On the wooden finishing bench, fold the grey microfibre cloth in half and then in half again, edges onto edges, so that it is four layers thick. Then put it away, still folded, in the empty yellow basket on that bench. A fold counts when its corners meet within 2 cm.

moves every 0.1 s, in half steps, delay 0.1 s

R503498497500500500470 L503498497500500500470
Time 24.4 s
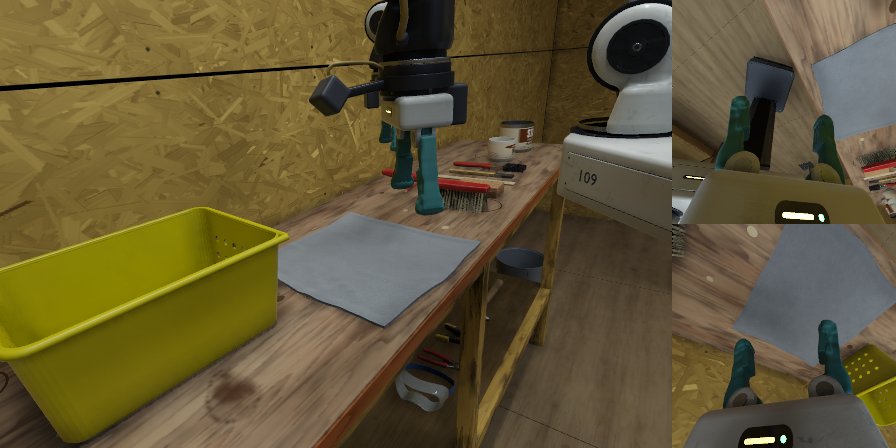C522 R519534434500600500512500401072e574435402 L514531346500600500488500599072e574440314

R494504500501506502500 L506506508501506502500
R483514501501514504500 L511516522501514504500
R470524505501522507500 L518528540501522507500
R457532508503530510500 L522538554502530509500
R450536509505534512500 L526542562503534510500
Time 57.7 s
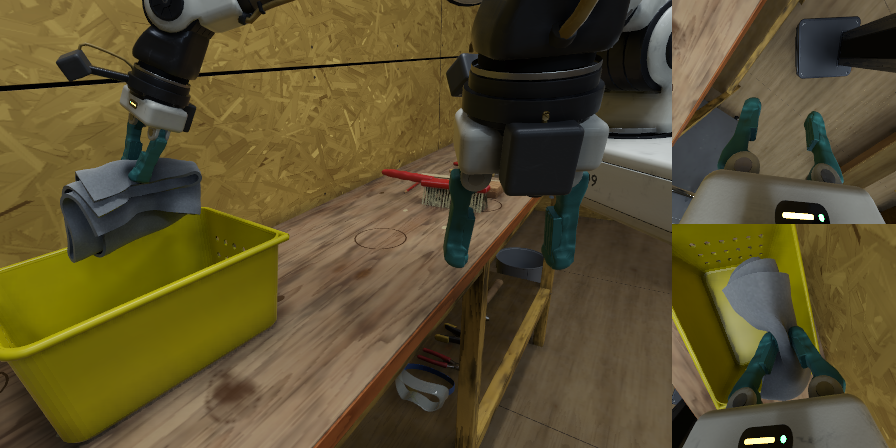C522 R429529372452587495432466565011e532474373 L523532313503598518598500482050e584435290

R492572512
R491574511
R492574509
R500572503497500500500
R510568494493500495500
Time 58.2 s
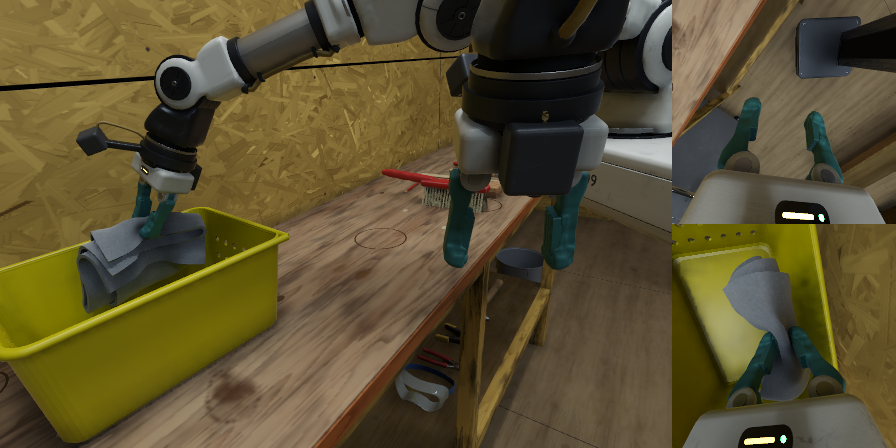C522 R426549375452587494432466565011e528486375 L523532313503598517598500482050e584435290

R528558477487500488500
R543548461482500481500
R552544453479500478500
R554542452479500478507
R550546457479500478500
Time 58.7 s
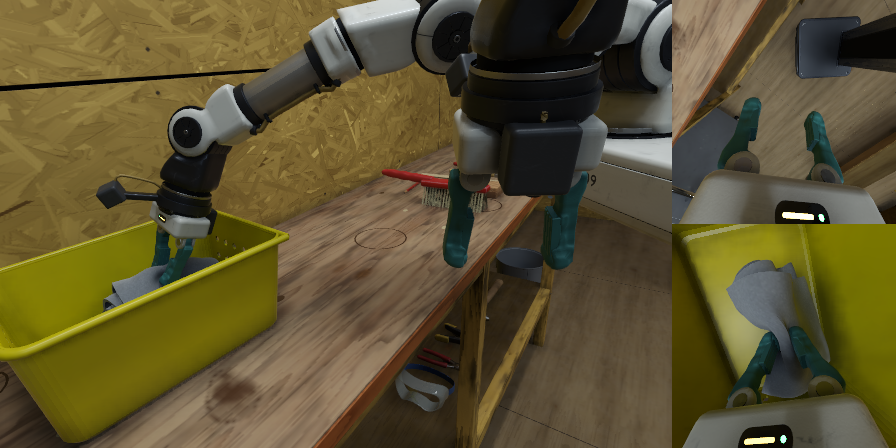C522 R435563367463591482428484568011e528489375 L523532313503598517598500482050e584435290

R543550464482500481500
R523550483488500486500
R501542502
R496526508
hold
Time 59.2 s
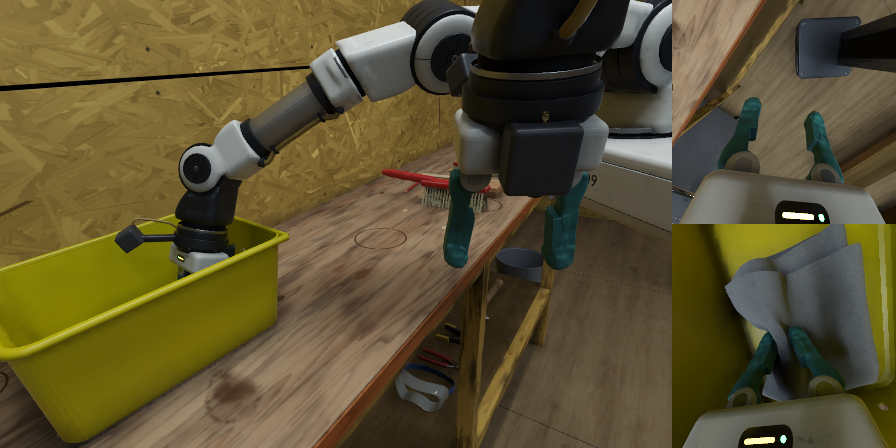C522 R440575362475593473427500569011e527498377 L523532313503598518598500482050e584435290

hold
hold
hold
R501498502
hold
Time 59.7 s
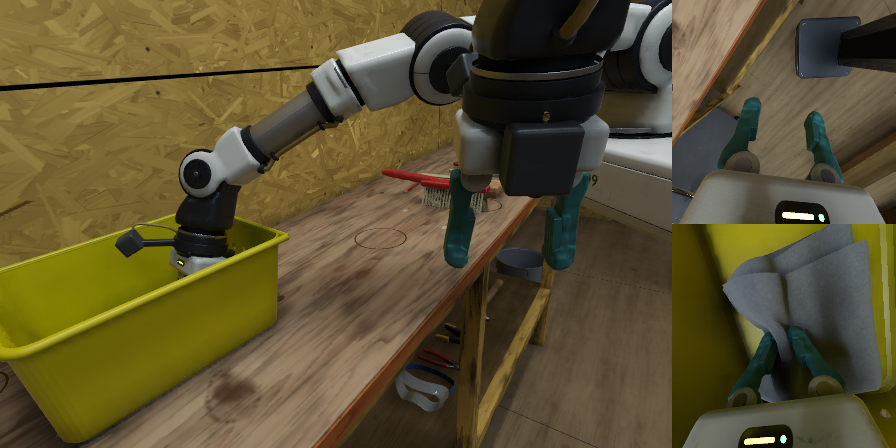C522 R440575362474593473427500569011e527498377 L523532313503598518598500482050e584435289

R503500500
hold
R503500500500500500539
R501502502
R503506503
hold
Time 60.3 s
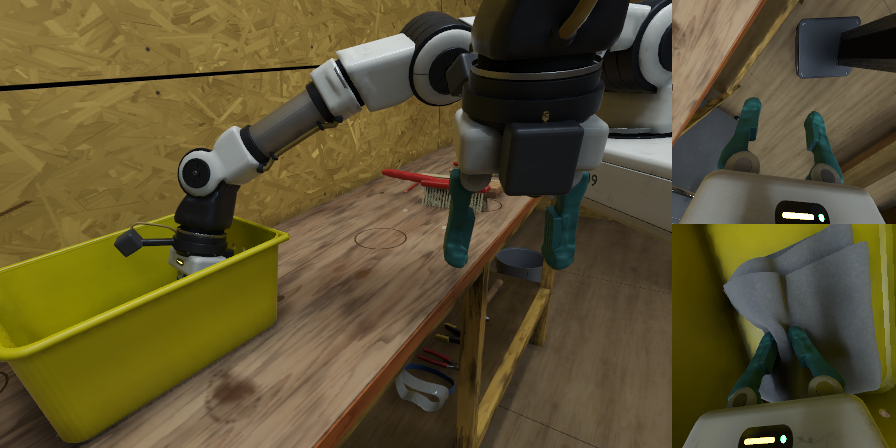C522 R440575362474593473427500569011e527498377 L523532313503598518598500482050e584435290

hold
hold
hold
R503482503
R503460503
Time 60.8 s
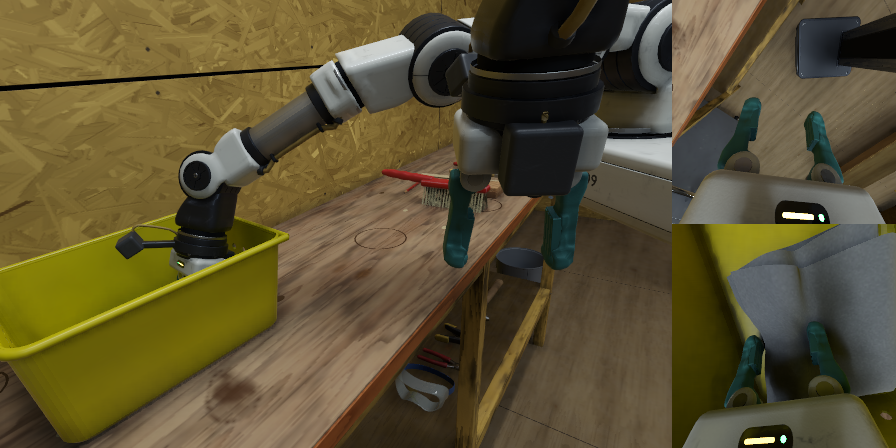C522 R440575362474593473427500569050e527497377 L523532313503598518598500482050e584435290

R498432501504500505500
R496412501509498511500
R494398500516498516500
R493396498520500520500
R502396499518500519500
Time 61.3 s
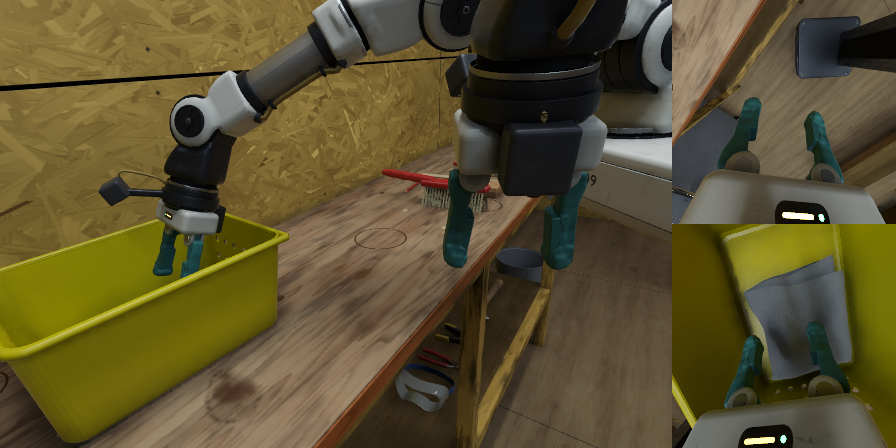C522 R438554362465592481428486568050e531479372 L523532313503598517598500482050e584435290

R514398501514500514500
R541412508504500502500
R567428511491500489500
R583438514485500482500
R584446513482500479500
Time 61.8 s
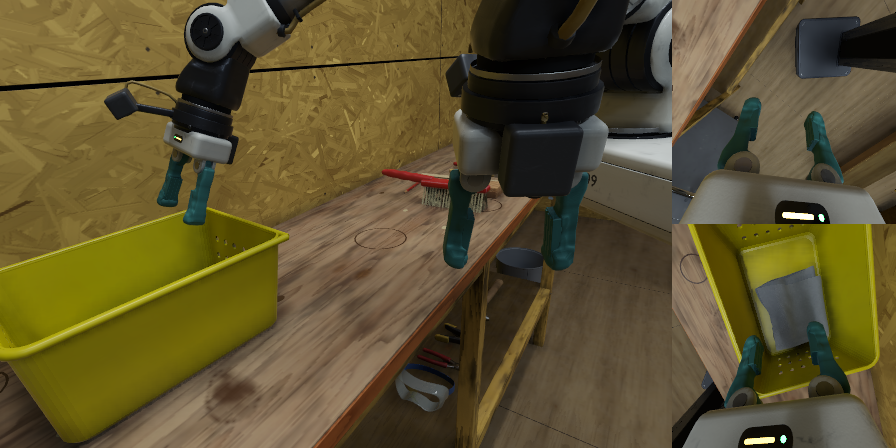C522 R450533364465592481428486568050e542458371 L523532313504598518598500482050e584435290

R572456510485500482500
R553468507488500486500
R532480504492500491500
hold
R506498500
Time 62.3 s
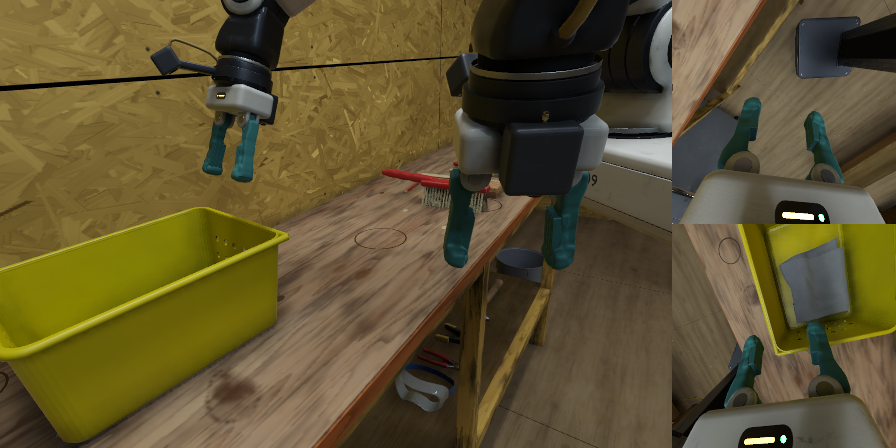C522 R461526366473592473427499569050e548450375 L523532313503598518598500482050e584435289

hold
hold
R482504500501498504500
R457510499503498510500
R433518499506500516500
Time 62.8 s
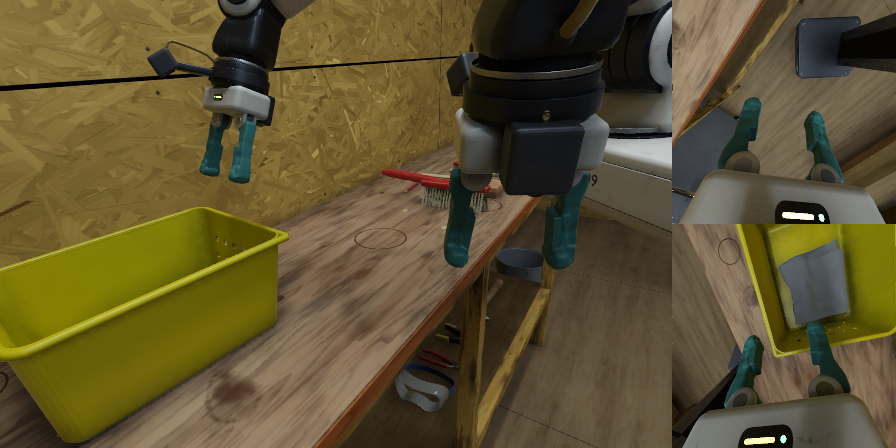C522 R457527366471592473427497568050e546453375 L523532313503598517598500482050e584435290

R421524499507500520500
R419538503504500517500
R424550506500500516500
R438560510496500511500
R452564514494500505500
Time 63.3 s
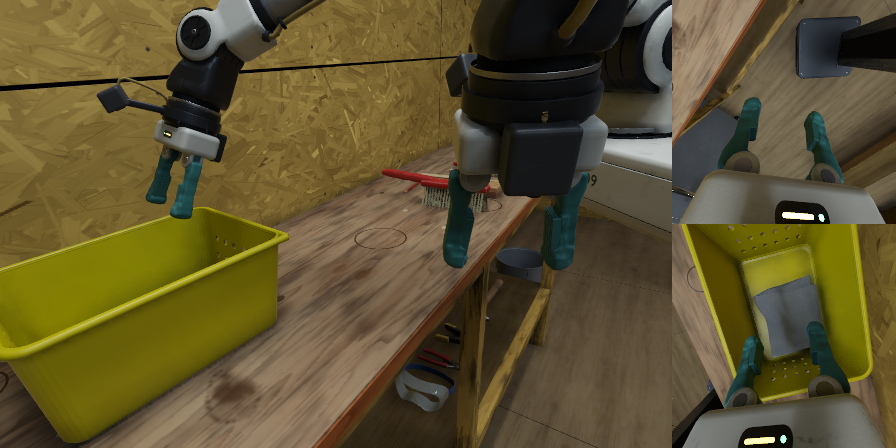C522 R437538367461589475428487568050e534470376 L523532313503598517598500482050e584435290

R465554514
R477538509497500503500
R490518503
hold
R503498500498500501500
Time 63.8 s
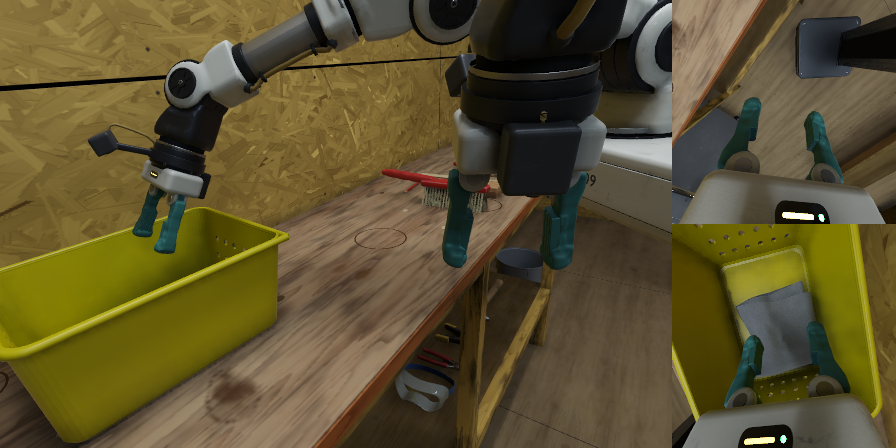C522 R432547369460588473428488568050e529481379 L523532313503598517598500482050e584435290

hold
hold
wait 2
R500498500
hold
hold
